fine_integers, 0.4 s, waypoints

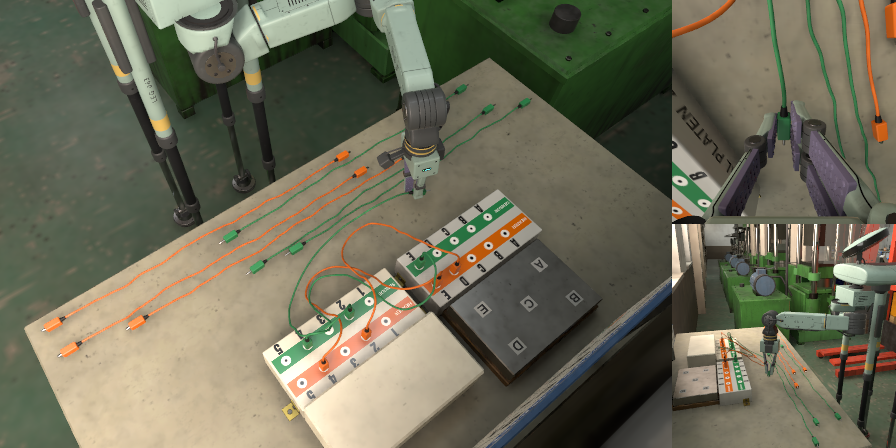R 693 201 60, 5 7 -100, -92 38 -2, 13. Base. Camera 1114 -344 1009, -41 32 -86, 60 80 1
69281,20057,6037,-17036,25445,439,1306,0,0,0

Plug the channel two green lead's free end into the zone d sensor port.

68634,18713,11821,-19278,27830,-5510,26,0,-1,0
